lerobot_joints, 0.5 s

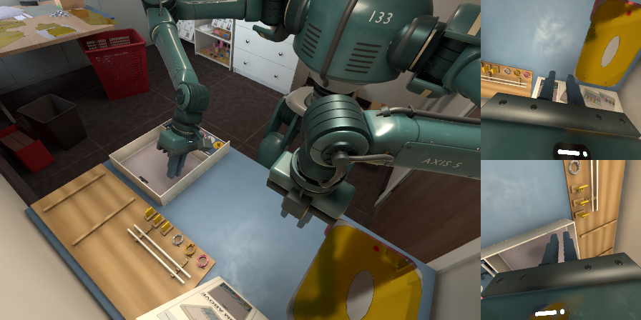R joints 86 47 -109 110 -126 62 -15, 497 -199 877, 42 0 -91, 91 0 42, 11. L joints 93 30 -90 87 96 -95 58, 488 123 1007, -9 1 -100, -1 100 1, 22. Torso joints 417. Base. Camera 728 145 1371, -57 -36 -74, -60 80 8
{"right_j1.pos": 86.1, "right_j2.pos": 47.5, "right_j3.pos": -109.1, "right_j4.pos": 110.0, "right_j5.pos": -125.9, "right_j6.pos": 61.8, "right_j7.pos": -14.7, "right_grip.pos": 10, "left_j1.pos": 92.8, "left_j2.pos": 29.6, "left_j3.pos": -89.8, "left_j4.pos": 87.3, "left_j5.pos": 96.3, "left_j6.pos": -94.8, "left_j7.pos": 58.3, "left_grip.pos": 20, "t1.pos": 416.6, "forward.pos": 0.0, "left.pos": 0.0, "turn_left.pos": 0.0}

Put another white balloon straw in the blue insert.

{"right_j1.pos": 83.9, "right_j2.pos": 22.9, "right_j3.pos": -103.7, "right_j4.pos": 75.4, "right_j5.pos": -112.4, "right_j6.pos": 60.6, "right_j7.pos": -28.5, "right_grip.pos": 10, "left_j1.pos": 92.9, "left_j2.pos": 29.6, "left_j3.pos": -89.7, "left_j4.pos": 87.3, "left_j5.pos": 96.5, "left_j6.pos": -94.9, "left_j7.pos": 58.4, "left_grip.pos": 20, "t1.pos": 415.9, "forward.pos": 0.0, "left.pos": 0.0, "turn_left.pos": 0.0}
